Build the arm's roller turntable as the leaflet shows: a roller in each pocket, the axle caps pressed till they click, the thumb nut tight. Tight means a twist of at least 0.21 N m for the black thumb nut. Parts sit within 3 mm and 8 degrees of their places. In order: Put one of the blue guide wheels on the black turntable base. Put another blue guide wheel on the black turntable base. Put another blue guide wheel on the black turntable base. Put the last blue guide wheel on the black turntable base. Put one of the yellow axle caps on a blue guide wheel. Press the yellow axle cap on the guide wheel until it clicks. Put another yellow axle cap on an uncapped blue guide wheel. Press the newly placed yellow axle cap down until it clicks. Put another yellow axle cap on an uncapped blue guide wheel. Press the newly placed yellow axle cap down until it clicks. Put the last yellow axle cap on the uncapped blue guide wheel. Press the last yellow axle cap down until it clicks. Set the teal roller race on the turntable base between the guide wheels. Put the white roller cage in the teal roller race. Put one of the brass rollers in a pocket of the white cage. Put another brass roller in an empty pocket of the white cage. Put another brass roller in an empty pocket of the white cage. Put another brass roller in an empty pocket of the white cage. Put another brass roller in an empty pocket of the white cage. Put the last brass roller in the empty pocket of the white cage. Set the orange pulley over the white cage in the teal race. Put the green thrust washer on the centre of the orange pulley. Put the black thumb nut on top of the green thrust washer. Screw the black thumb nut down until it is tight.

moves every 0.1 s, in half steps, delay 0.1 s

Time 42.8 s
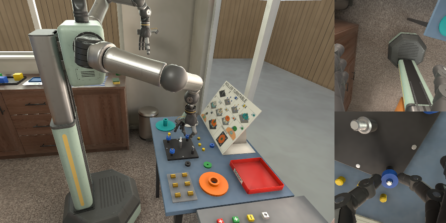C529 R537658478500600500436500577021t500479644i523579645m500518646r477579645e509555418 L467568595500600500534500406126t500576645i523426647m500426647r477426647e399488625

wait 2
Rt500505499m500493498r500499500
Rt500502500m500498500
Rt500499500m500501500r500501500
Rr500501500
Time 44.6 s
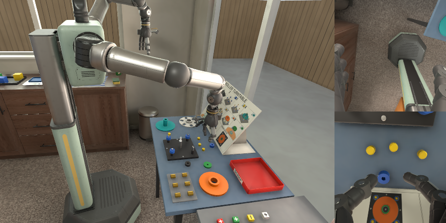C529 R568655471499600500477500597038t500472645i523602630m500527647r477601630e512556434 L467568595500600500534500406126t500576645i523426647m500426647r477426647e399488625

R519516493499510498500r500501499
hold
hold
R497498499
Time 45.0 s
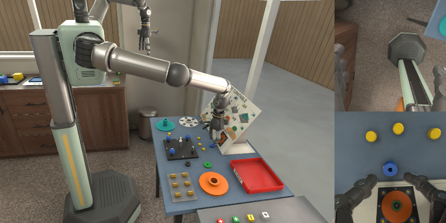C529 R572658470499600500483500599038t500472645i523603629m500527647r477602629e513558437 L467568595500600500534500406126t500576645i523426647m500426647r477426647e399488625

hold
hold
hold
hold
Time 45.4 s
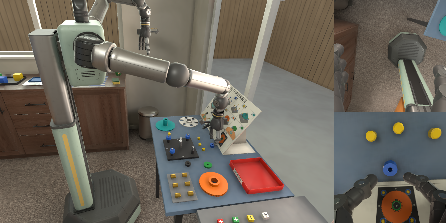C529 R572659470500600500483500599038t500472645i523603629m500527647r477602629e513558438 L467568595500600500534500406126t500576645i523426647m500426647r477426647e399488625

R495498498
hold
hold
hold
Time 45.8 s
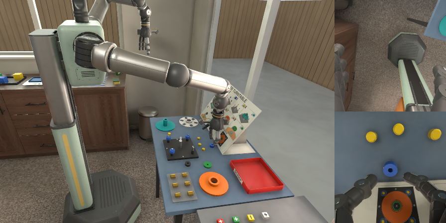C529 R572659470500600500483500599038t500472645i523603629m500527647r477602629e513558437 L467568595500600500534500406126t500576645i523426647m500426647r477426647e399488625

R496516500
R494532501
R496538500
R497532499
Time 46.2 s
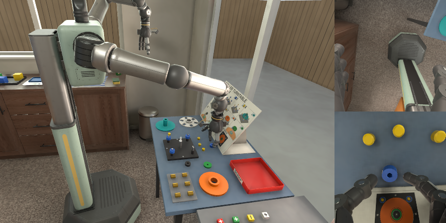C529 R572664470499600500483500599038t500472645i523603629m500527647r477602629e512561440 L467568595500600500534500406126t500576645i523426647m500426647r477426647e399488625

R496518500
hold
hold
hold
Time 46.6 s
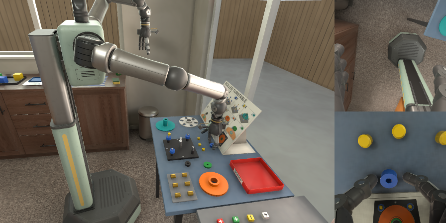C529 R571666471500600500483500599038t500471645i523603629m500527646r477602629e512563441 L467568595500600500534500406126t500576645i523426647m500426647r477426647e399488625

R496500497t500502500m500499501
R496498497t500505500m500496501
Rt500509500m500492500
Rt500510500m500489500
Rt500503500m500495499r500499501
